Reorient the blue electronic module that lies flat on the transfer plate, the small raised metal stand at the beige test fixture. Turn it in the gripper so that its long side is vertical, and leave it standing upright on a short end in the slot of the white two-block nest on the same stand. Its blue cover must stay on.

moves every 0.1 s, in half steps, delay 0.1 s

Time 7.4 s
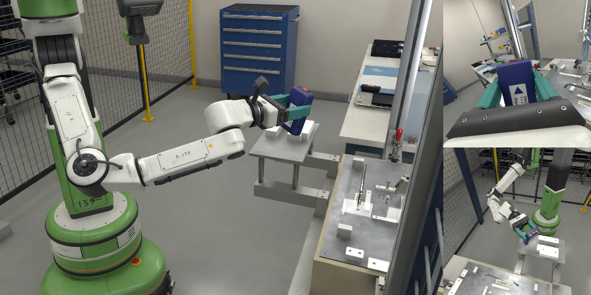C527 R554595499590495544544507410066e426625455

R499490532506518470500e496590615
R496494538504518476500e498570606
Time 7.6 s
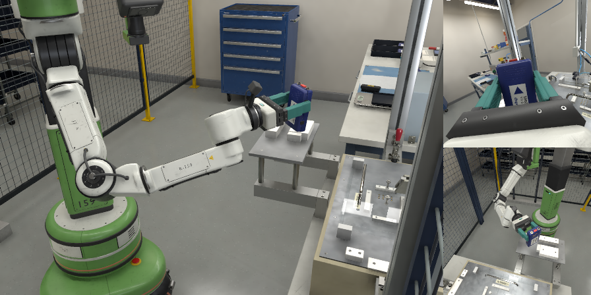C527 R555594501591484539540504408066e425631461

R497492543503518479500e501562614
R497496543501522480500e500560631
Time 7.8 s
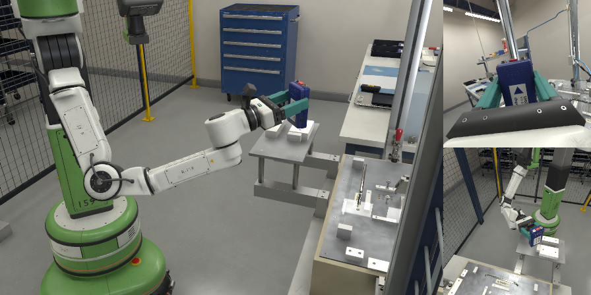C527 R554593505591475532534502406066e425639472

R494506554502536489500e492548623
R490516566503552501500e493532600
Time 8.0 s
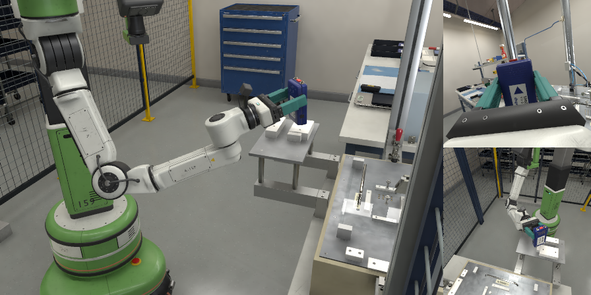C527 R554594510592467522523501403066e425647491

R488514563503558508500
R487514549502558511500
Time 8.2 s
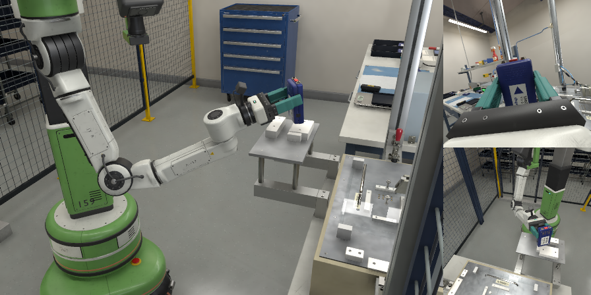C527 R554595516595468507508502400066e425648496

R489514534500550512500
R490512525498540511500
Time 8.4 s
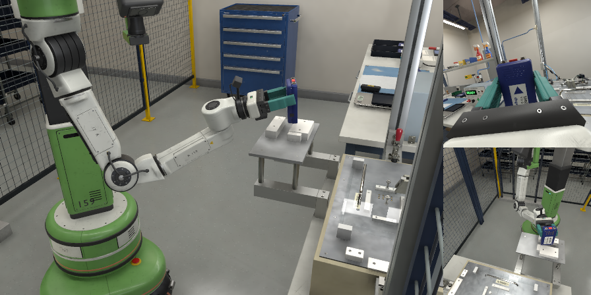C527 R553598521595473486487502401066e427649502

R495510515498528508500
R497508509499518506500
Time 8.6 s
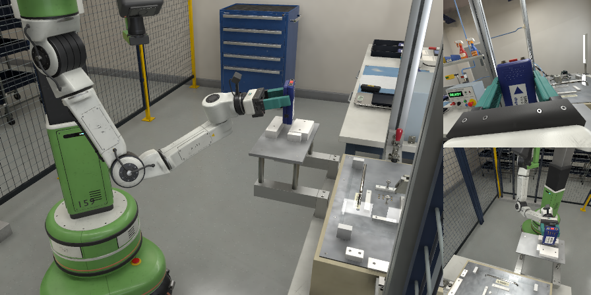C527 R551600523593477472471501404066e430648505

R499504506498510501500
R499500503
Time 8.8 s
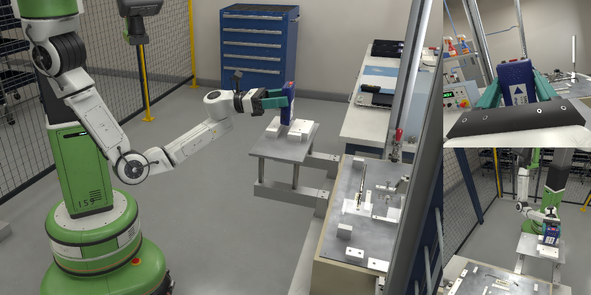C527 R551601524591479465464500407066e432647506

hold
hold
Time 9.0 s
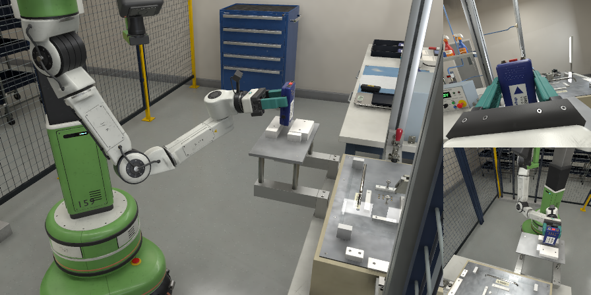C527 R551601524591479464463500407066e433647506

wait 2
R500496500
hold
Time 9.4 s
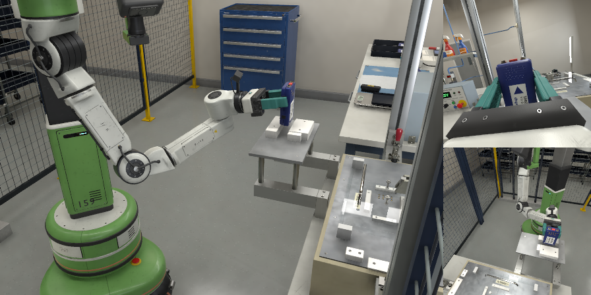C527 R551601524591479464463499407066e433647506

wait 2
R498500501
R498504501
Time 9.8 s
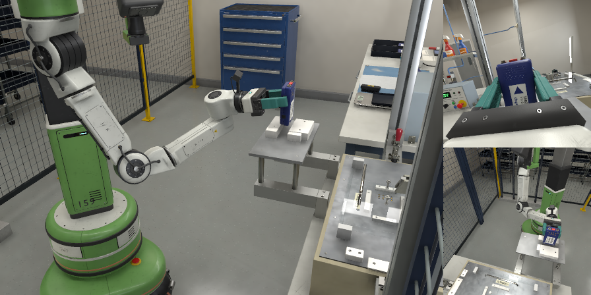C527 R551601524591479464463499407066e433647506

R500508500
R500510500
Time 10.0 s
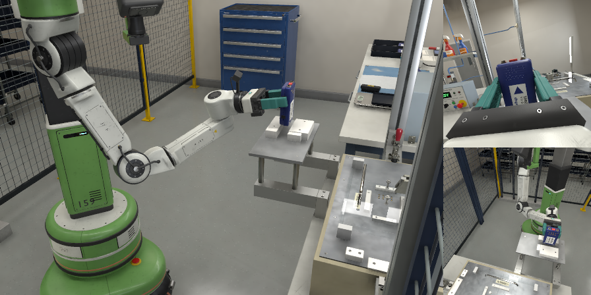C527 R551601524591479464463500407066e433647506

R500510500
R500510500
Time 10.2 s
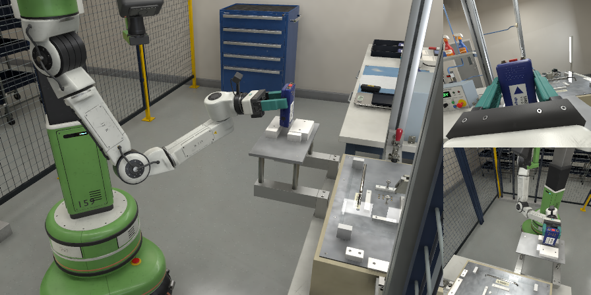C527 R551603524591479464463499407066e432647506

R500510500
R498510501
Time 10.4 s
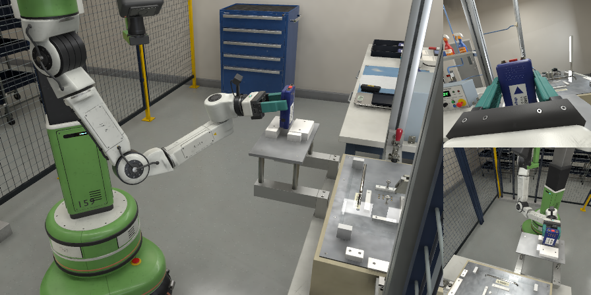C527 R551604524591479464463500407066e432647506

R498508501
R500510500
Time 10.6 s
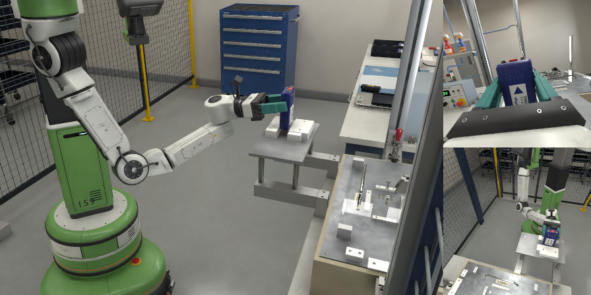C527 R551605524591479464463499407066e431647507

R500510500
R500510500
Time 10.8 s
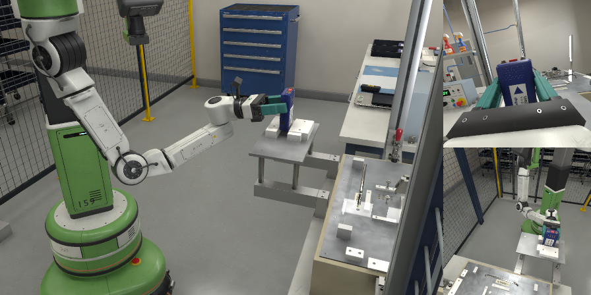C527 R551606524591479464463500407066e431648507

R500508500
R500506500
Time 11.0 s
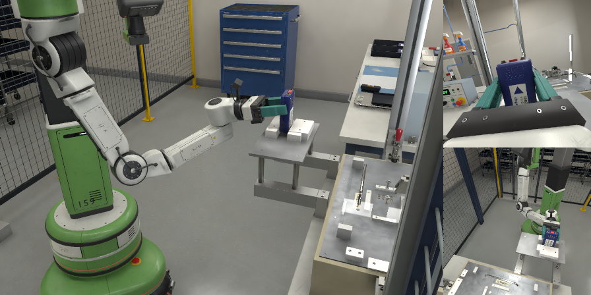C527 R551607524591479464463499407066e430648507

R500504500
R499504498
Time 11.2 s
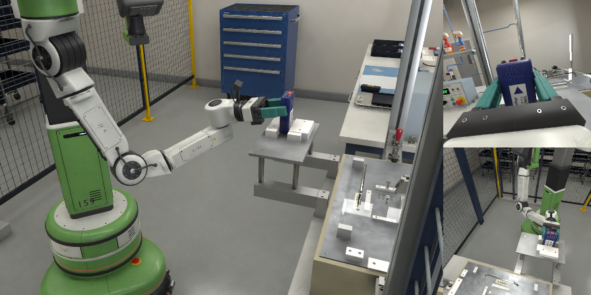C527 R551608524591479464463499407066e430648507

R499504498
R500504500
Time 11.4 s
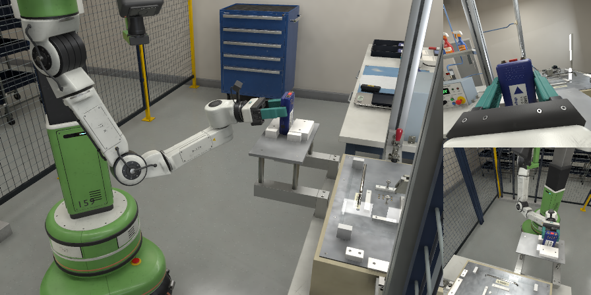C527 R551609524591479464463499407066e430648507

R500504500
R500498500
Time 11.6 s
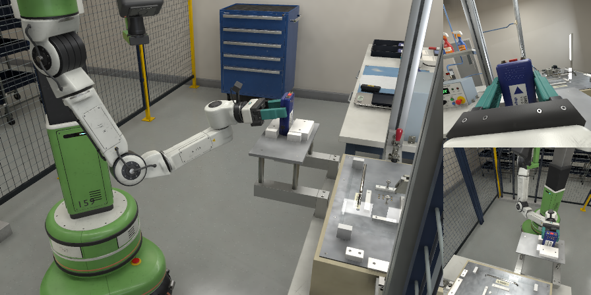C527 R551609524591478464463500407066e430648507

hold
hold
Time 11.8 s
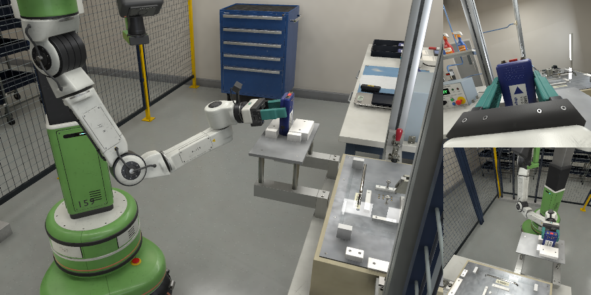C527 R551609524591478464463500407066e430648507

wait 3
R500500500500500500528
hold
hold
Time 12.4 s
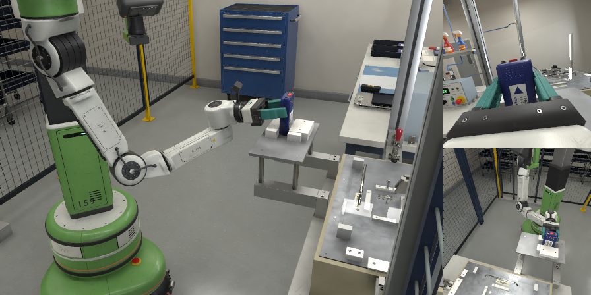C527 R551609524591479464463500407066e430648507

hold
hold
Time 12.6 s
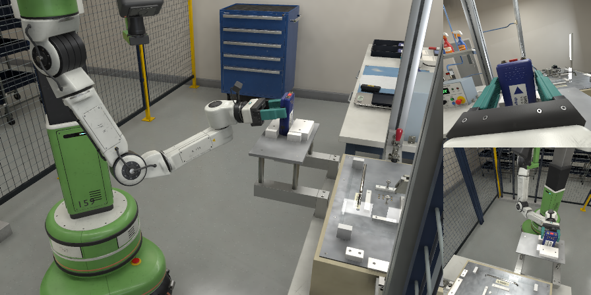C527 R551609524591479464463500407077e430648507

hold
hold
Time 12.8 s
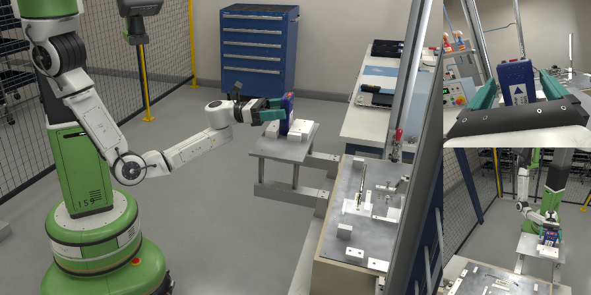C527 R551609524591479464463500407094e430648507

hold
R498498501
R489498505
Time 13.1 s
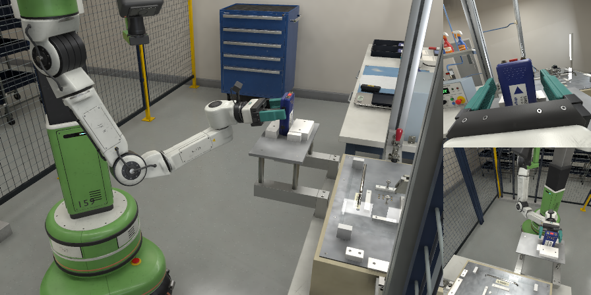C527 R551609524591479464463499407094e430648507

R478496510
R458492516
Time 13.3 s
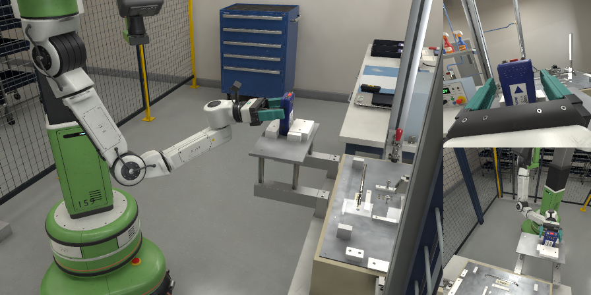C527 R549609525591479464463500407094e429648507

R440488522
R431486526
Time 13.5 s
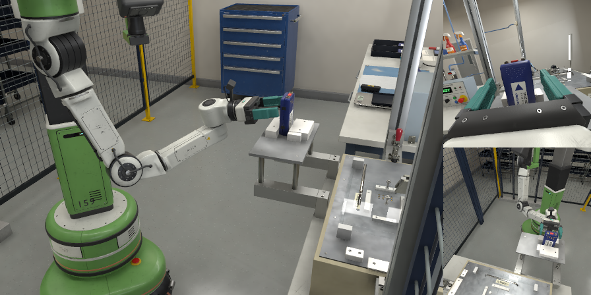C527 R543608528591479464463500407094e423651509

R434486527
R447490521
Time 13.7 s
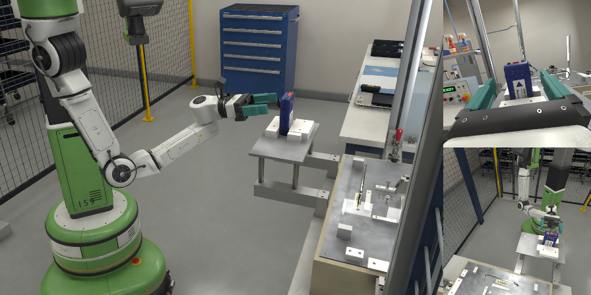C527 R537607530591479464463499407094e421652511

R462492515
R479496509
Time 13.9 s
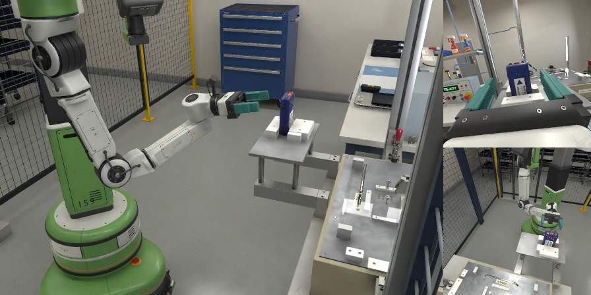C527 R531606532591479464463499407094e415654514

hold
hold
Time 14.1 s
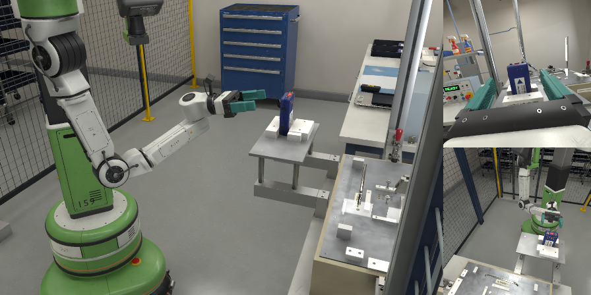C527 R530606533591479464463499407094e414654514

hold
hold
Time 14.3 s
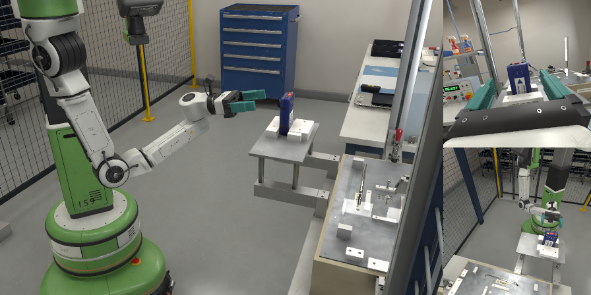C527 R530606533591479464463499407094e414654514

hold
hold
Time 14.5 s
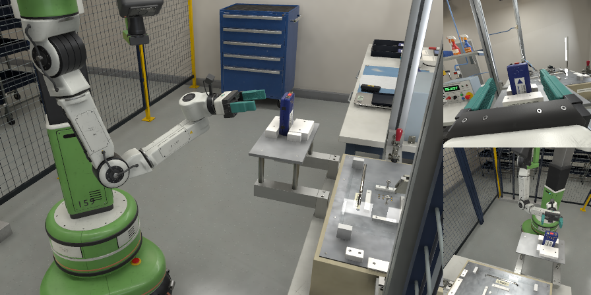C527 R530606533591479464463499407094e414654514

hold
hold
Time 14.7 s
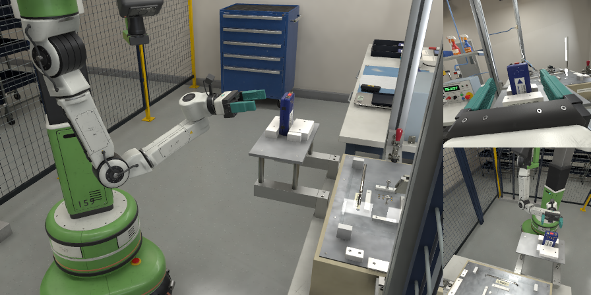C527 R530606533591479464463499407094e414654514

hold
hold
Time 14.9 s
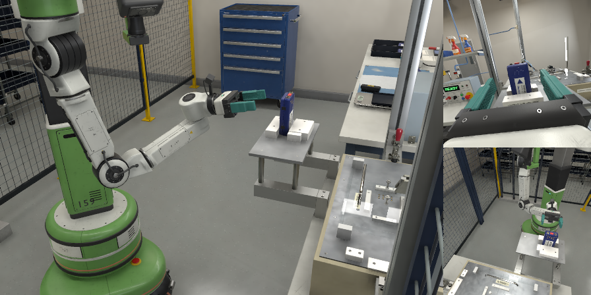C527 R530606533591479464463499407094e414654514

done
